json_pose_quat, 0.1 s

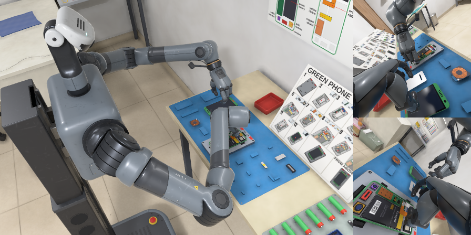R 557 -25 37, 23 1 -97, 15 99 5, 16, tips 18 24 107, 26 68 109, 6 44 75, -13 40 66. L 583 124 86, 0 0 -100, -11 99 0, 22, tips 17 -19 108, 26 -73 110, 6 -44 75, -13 -40 67. Base. Camera 71 -787 981, 23 69 -69, 91 -41 -11
{"right": {"position": [0.557, -0.025, 0.037], "rotation": [0.117, 0.080, 0.990, 0.014], "gripper": 0.016, "thumb": [0.018, 0.024, 0.107], "index": [0.026, 0.068, 0.109], "middle": [0.006, 0.044, 0.075], "ring": [-0.013, 0.040, 0.066]}, "left": {"position": [0.583, 0.124, 0.086], "rotation": [0.000, -0.056, 0.998, 0.001], "gripper": 0.022, "thumb": [0.017, -0.019, 0.108], "index": [0.026, -0.073, 0.110], "middle": [0.006, -0.044, 0.075], "ring": [-0.013, -0.040, 0.067]}, "base": [0.000, 0.000, 0.000]}

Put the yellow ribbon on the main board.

{"right": {"position": [0.558, -0.032, 0.040], "gripper": 0.018, "thumb": [0.017, 0.022, 0.107], "index": [0.026, 0.070, 0.109], "middle": [0.006, 0.044, 0.074], "ring": [-0.013, 0.040, 0.067]}, "left": {"position": [0.583, 0.125, 0.086], "gripper": 0.023, "index": [0.026, -0.072, 0.110], "middle": [0.006, -0.043, 0.074]}}
